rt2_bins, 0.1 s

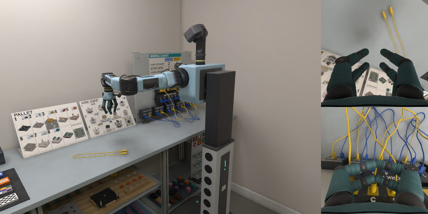R 570 -392 269, -7 0 -100, -8 100 0, 0, tips 19 -2 108, 19 7 111, -19 6 110, -19 -6 110. L 436 453 251, 1 0 -100, -42 91 0, 24, tips 18 20 131, 19 -20 131, -19 -20 131, -19 20 131. Base. Camera -787 1135 626, 71 -66 -25, -68 -73 -2

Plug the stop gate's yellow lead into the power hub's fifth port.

0 128 128 128 128 128 128 255 128 122 130 128 135 132 128 135 132 128 122 132 128 128 128 128 128 128 199 128 128 128 128 128 128 128 128 128 128 128 128 128 128 128
